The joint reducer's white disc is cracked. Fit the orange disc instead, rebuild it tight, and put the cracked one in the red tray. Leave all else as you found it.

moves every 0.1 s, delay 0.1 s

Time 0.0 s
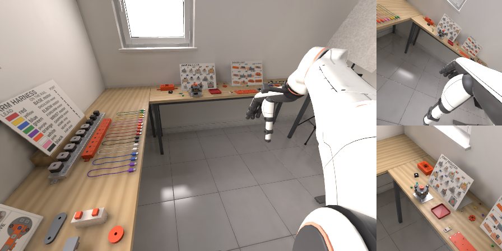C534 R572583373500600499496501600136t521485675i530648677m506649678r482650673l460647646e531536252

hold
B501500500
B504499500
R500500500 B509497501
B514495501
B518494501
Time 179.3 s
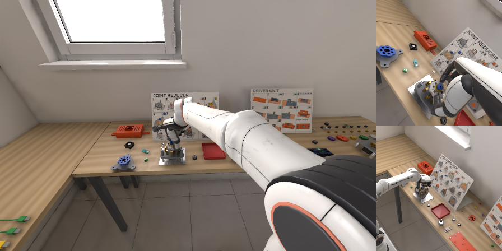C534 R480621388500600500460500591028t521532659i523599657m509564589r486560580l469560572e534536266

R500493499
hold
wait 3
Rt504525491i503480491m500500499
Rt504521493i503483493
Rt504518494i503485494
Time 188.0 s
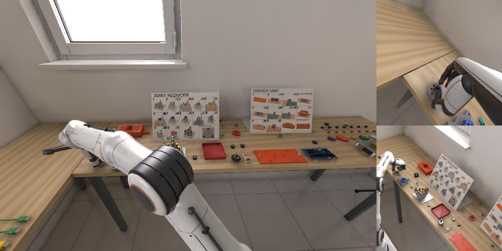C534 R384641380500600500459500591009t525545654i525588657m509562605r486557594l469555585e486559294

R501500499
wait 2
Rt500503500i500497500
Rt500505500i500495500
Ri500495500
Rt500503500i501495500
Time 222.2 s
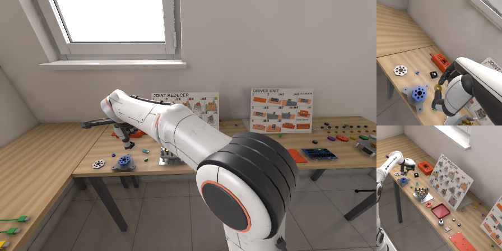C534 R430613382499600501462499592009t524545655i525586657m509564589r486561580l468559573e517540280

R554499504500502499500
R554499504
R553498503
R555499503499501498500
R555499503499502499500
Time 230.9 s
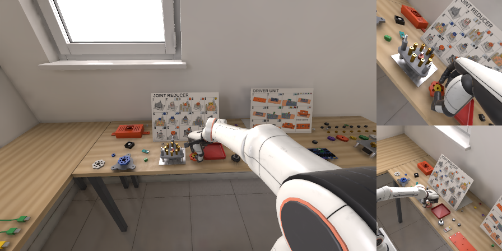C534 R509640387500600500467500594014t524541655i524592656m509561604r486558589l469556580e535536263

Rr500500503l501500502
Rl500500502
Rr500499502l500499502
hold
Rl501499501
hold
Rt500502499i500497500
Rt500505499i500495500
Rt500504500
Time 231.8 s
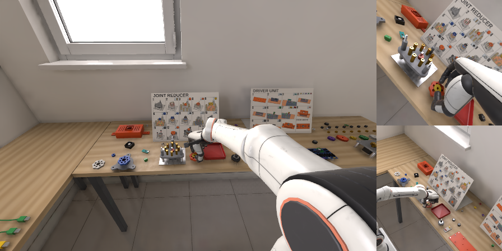C534 R509640387500600500467500594014t524542655i524592656m509561605r486557594l470555585e535536263

Rt500503500i500495500
Rt500502500i500495500
Rt500502500i501495500
Rt500500499i500499499
Rt501502498i501497497m500501498r500501497l500501498
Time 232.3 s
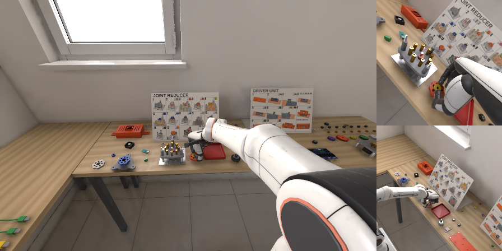C534 R509640387500600500467500594007t524545655i525586658m509561605r486557594l470555585e535536263

Rt501505497i501495496m500500495r500500496l501500496
Ri501495498r500500496l501501496
Rt501506498i501494498m500500495r500500496l501501496
Rm500500496r500500496l501501496
Rt501507498m500500496r500501496
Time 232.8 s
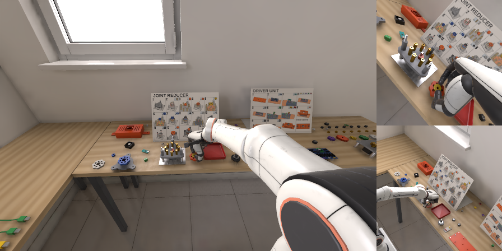C534 R509640387500600500467500594008t524545654i525586656m509561599r486557589l470556580e535536263

R501500500m500500496r500501496l500501497
Rm500500496r500501496l500501497
Rm500500496r499501496l500501497
Rm500501496r499501496l500501497
hold
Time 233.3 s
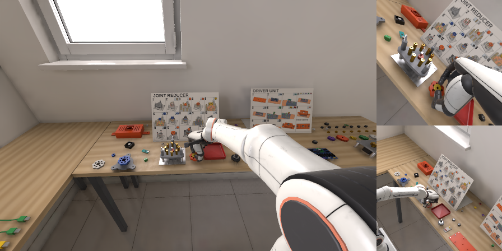C534 R509640387500600500467500594008t525545655i525586657m509562593r486558583l470558575e535536263

Rm500502498r500502498l500501498
Rt500505498i500495498l500501499
Rt500502499i500498499m500500501r500500501l500500501
Rt500499500i500501500m500499501
Rt500498500i500502500r500499501
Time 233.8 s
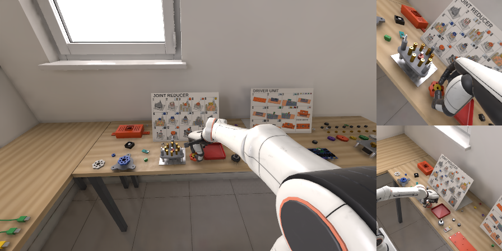C534 R509640387500600500467500594008t524545654i525586657m509563590r486559581l469559573e535536263

R501499500t500497500i500503500
Rt500496500i499505500m500499503r500499502l501499502
R500499500t500498500m500499508r500500505l501497504
Rm500500509r500499505l500499503
Rm499500509l501498508
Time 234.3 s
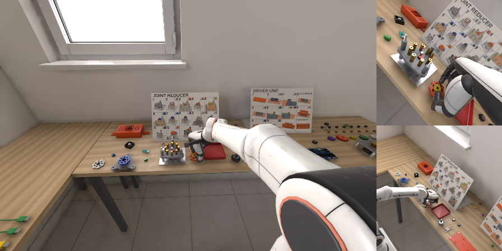C534 R509640387500600500467500594014t524541654i524591657m509562596r486558585l469557576e535536263

Rm499500507r500500503
Rm500500503r500500503
Rm500500503r500500503l500500503
Rr500500503
Rr500500503
Rr500500503
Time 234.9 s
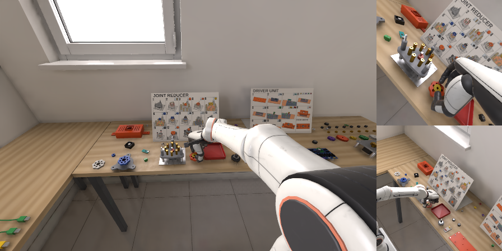C534 R509640387500600500467500594014t524541654i524592657m509561605r486558590l469555584e535536263

hold
hold
Rt500505500i501495500
Rr500499501
Ri501494500
Rt500502500i500494500
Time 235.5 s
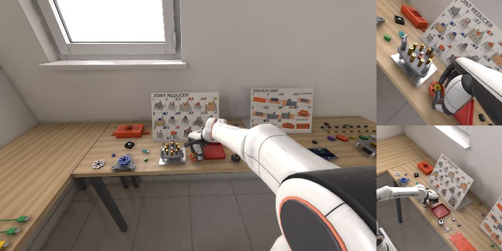C534 R509640387500600500467500594008t524545654i525588657m509561605r486557594l469555585e535536263

Rt500502500i500494500
Rt500499499i500498498r500500499l501500499
Rt501502498i501497497m500501497r500501497l501500497
Rt501505497i501495496m500500495r500500496l501501496
Ri501496498r500500496l501501496
Rt500505498i500496499m500500495r500500496l501501496
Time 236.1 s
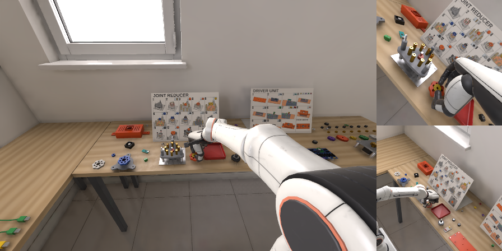C534 R509640387500600500467500594008t525544654i525585656m509562602r486557591l470556582e535536263

R501499500t500503499i500498500m500500496r500500496l500501497
R502499500m500500496r499500496l500500497
Rm500501496r499501497l500501497
Rl500501498
Rt500503499i500496498m500501499r500502499
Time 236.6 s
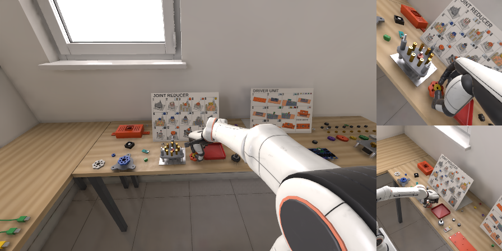C534 R509640387500600500467500594008t524545654i525586657m509562596r486557585l470557577e535536263

hold
hold
Rt500502499i500498499
Rt501500500i500500501r500499500
Rt500499500i500501500
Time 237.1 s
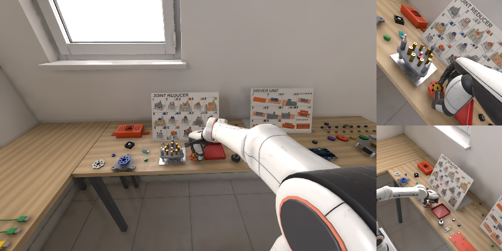C534 R509640387500600500467500594008t524545654i525586657m509563594r486559584l469558576e535536263

Rt500498500i500502500
Rt500497500i500503500
Rt500496500i499506500m500499504r500500503l500498503
Rt500498500m500499507r500501505l500498506
Rm500499508r500500505
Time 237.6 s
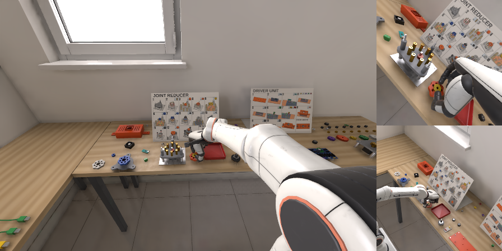C534 R509640387500600500467500594014t524541654i525591657m509562597r486558586l469557578e535536263

Rm500500506r499501504l501499505
Rr500500503l501500503
Ri500499499m500500502r500500503
Rr500499502
Rm500500501r500499502l500500501
hold
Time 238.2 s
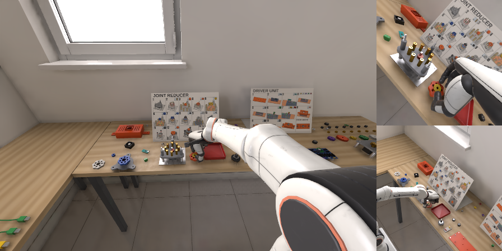C534 R509640387500600500467500594015t524541654i524592656m509561605r486557594l470556584e535536263

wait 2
R500496499
R500492499
R501487499
R501483500
R500480500
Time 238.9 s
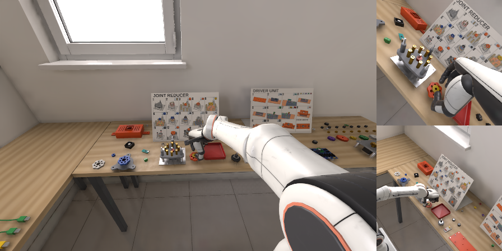C534 R509636387500600500467500594015t524541654i524592656m509561605r486557594l470556585e535535262

R500480500
R501487499
hold
hold
R500500500
hold
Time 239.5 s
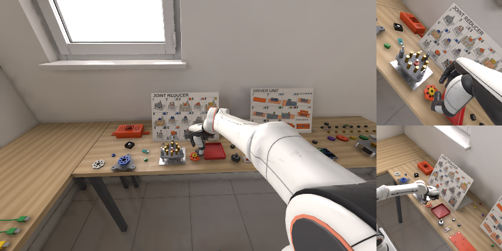C534 R509630387500600500467500594015t524541654i524592656m509561605r486557594l470556585e536535259

Rt500497506i498506508
Rt500482518i497523519
Rt501465522i496543520
Rt499456515i499542511
Rt498462503
Rt497478498i502513498
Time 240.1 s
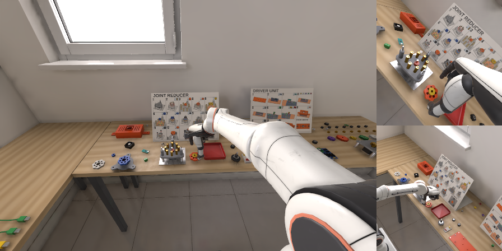C534 R509630387500600500467500594071t524506678i520635679m509562605r486557594l470556585e536535260

Ri501506498
hold
hold
R500486499t500505501i500499500
R500472499t500511501i500494500
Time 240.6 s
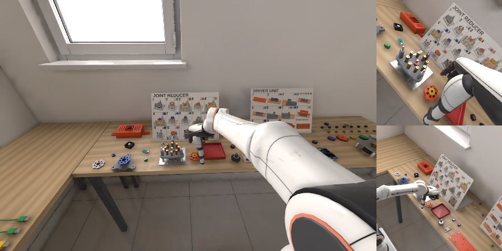C534 R509630387500600500467500594097t522485675i522644678m509562605r486557594l470556585e536535260

R500459500t500515501i500490500
R501457500500501500500t500513500i500491499
R500467499500505500500t500512500i500490499
R499482497499511500500t499512500i499488500
R498494497499515500500t500513500i500487500
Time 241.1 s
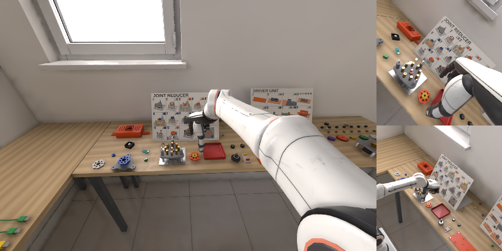C534 R509612387500600501471499596071t522503677i522630678m509562605r486557594l470556585e536536255

R498502497500515500500t500511500i500487500
R499520498500509500500t500510500i500488500
R499537499t500508500i500495500
R499543500t500502500i500496500
R500538499500500500500t500502500
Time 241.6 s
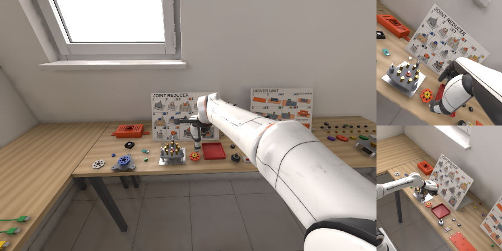C534 R509618386500600500490500600045t521520677i521611678m509562605r486557594l470556585e537536254

R501529499i500496500r500500499
R501521499t501511499i501488499m500500497r500500497l501500497
R501511499t500503500i500498500m500500501r499500500l501500500
Rt500499500i500504500m500500501r500500501
hold
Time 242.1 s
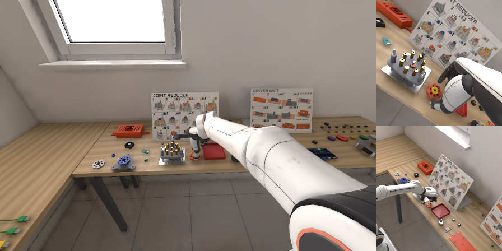C534 R509633386500600500490500600033t522528676i522602677m509562603r486557592l470556583e536535258

hold
R500499500
hold
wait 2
R500505500
R500510500
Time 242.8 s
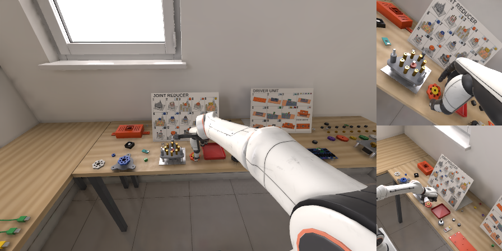C534 R508633386500600500490500600041t521523677i522610678m509562605r486557594l470556585e536535258

R500511500
R500509499
R500507499
R500505500
R501503500
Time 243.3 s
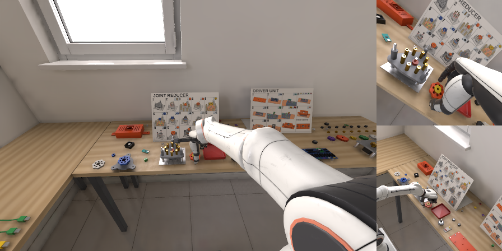C534 R508638386500600500490500600041t521523677i522610678m509562605r486557594l470556585e536535260

hold
hold
hold
Rt500504500i500498500
Rt500506500i500496500
Rt500506500
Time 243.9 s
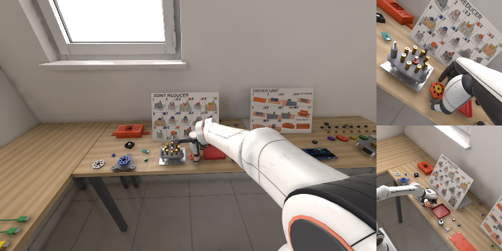C534 R508639386500600500490500600039t521525677i522609678m509562605r486557594l470556585e536535260

Rt500505500i500496500
Rt500504500i500496500
Rt500501500i500499500
Rt500505499i500495499m500500498r500500498l500500498
Rt501510498i501491498m500499495r500500496l500500496
Rt501511498i501489498r500500496l501500496
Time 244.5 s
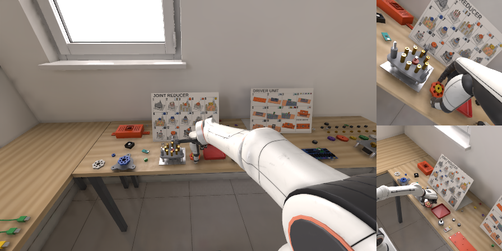C534 R508639386500600500490500600032t521530677i522605678m509562604r486557593l470556584e536535260

Rt501512498i501489499m500500495r500500496l501501496
Rm500500495r500500496l501501496
Rr500500496
Rm500500496r500501496l500501497
R500498499m500500496r500501496l500501497
